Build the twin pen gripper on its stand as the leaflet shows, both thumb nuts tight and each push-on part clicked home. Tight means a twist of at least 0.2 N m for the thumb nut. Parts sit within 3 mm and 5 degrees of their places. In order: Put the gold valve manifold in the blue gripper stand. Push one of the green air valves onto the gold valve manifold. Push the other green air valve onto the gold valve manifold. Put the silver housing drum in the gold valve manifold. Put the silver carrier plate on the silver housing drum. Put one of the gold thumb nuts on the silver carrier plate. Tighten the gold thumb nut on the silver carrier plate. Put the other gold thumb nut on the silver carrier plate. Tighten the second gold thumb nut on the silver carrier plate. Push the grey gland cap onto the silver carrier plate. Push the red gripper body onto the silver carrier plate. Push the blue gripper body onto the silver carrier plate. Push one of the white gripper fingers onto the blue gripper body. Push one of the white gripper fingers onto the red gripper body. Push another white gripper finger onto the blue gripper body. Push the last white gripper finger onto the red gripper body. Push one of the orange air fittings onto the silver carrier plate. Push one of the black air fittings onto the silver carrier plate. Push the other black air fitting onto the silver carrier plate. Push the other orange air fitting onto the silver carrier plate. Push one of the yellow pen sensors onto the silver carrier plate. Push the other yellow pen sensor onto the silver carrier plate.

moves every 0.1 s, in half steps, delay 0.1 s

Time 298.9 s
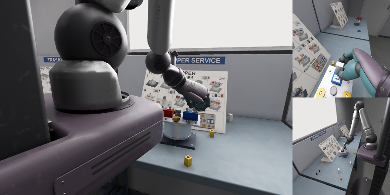C513 R550543390520583552593500464014t515531625i524560625m505560625r490543556l478542551e513418346

Rm500502500r500499502l500499501
Rr500499504l501498503
Rt500500499m501500500l501498506
Rr500499506l500500504
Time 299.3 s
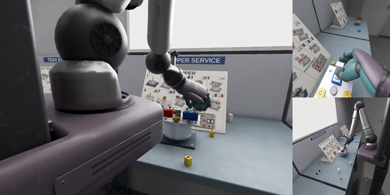C513 R550543390520583552593500464021t515528625i524565625m505564625r490542558l478541552e513418346

Rt500501500r500500504l500500502
Rr500500503l500500502
Rr500500502
Rr500500502
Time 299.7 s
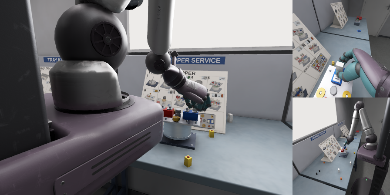C513 R550543390520583552593500464021t515529625i524565625m506564625r490541564l478540558e513418346

R499496498l500500502
R499480498r500499501
R499456498r500499501
R495426498l501499501
R485408500t500497500i500502500m500503500
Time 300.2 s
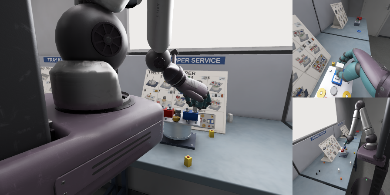C513 R550541390520583552593500464021t515529625i524565625m506564625r490540565l478540559e509416344

R446414510
R403436522i500502500
R366470532
R351496533498498501500
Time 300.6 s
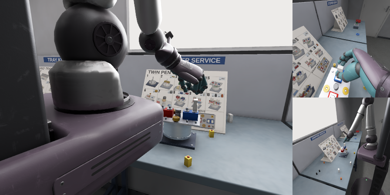C513 R545528391521583553593500464025t515527625i524566625m506567625r490540566l479539560e492409332

R349514534494486502500
R354522534491470504500
R366522532486452504500
R379520528484436503500
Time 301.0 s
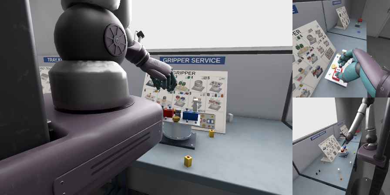C513 R517527398517584552595499470026t515526625i524567625m506567625r490540566l479539560e489409334

R394516526481428502500
R402514525478424501500e498498490
R408512524480422498500
R413512524479422496500
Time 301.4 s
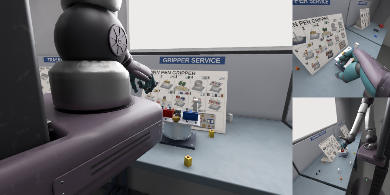C513 R499530402499589546600499503026t515526625i524567625m506567625r490540566l479539560e487409335

R414512524482422493500
R416512523481424491500
R416512523483424490500
R416514523484424487500
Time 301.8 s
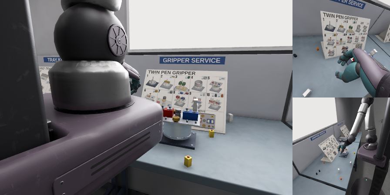C513 R481533407483594528585499552026t515526625i524567625m506567625r490540566l479539560e488409336

R416520523487424486500
R418530522489424485500
R424544520490424482500
R429556517492424482500
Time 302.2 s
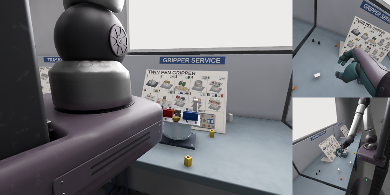C513 R468536410482598513558500581026t515526625i524567625m506567625r490540566l479539560e491411343

R438572513494426481500
R450584511497428482500e542572623
R466588506500436485500
R477586503503444486500
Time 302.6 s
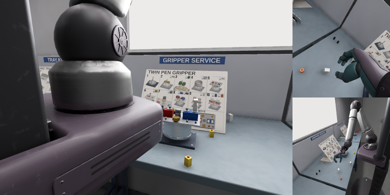C513 R455548413492600500512501599026t515526625i524567625m506567625r490540566l479539560e496420362

R487572499502458490500
R493558499503470492500
R497534497
R501516497502492499500
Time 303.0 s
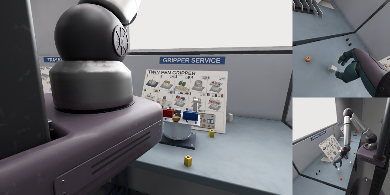C513 R452560414499600499485501599026t515526625i524567625m506567625r490540566l479539560e501432377

hold
hold
hold
R492508497
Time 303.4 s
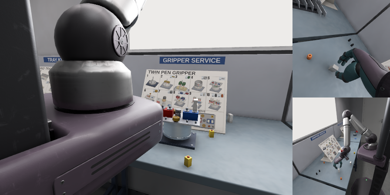C513 R452564414500600500480500598026t515526625i524567625m506567625r490540566l479539560e503435379

R488520497
R488534497
R495542498
R499540498
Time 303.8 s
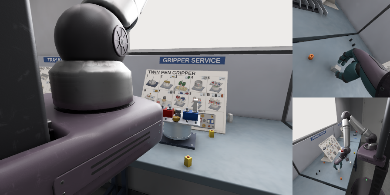C513 R451567414500600500480500598026t515526625i524567625m506567625r490540566l479539560e502438383

R501536497t500507500i500495500m500495500
R499526498
R501518497i500495500m500495500
R499510498t500506500i500494500m500495500
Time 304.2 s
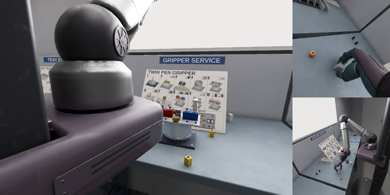C513 R451573414499600500480500598021t515529625i524565626m506565625r490540566l479539560e503445388

Rt500505500m500495500
Rt500504498i499498499m500499499
Rt501512496i498495498m500496498r500500498l500501498
R500500496499500498500t502520492i498492496m499493496r500500497l500500497
Rt503522492i498490496m499491496l501500497
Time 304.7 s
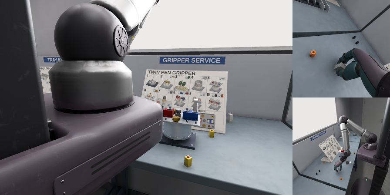C513 R450574414499600500480500598012t515533625i524561625m506561625r490540565l479539560e504447389

Ri499489496m499490496r500500497l501500497
Rr500500497
R501496497l500500498
R501480497t502521492r500500497l500500498
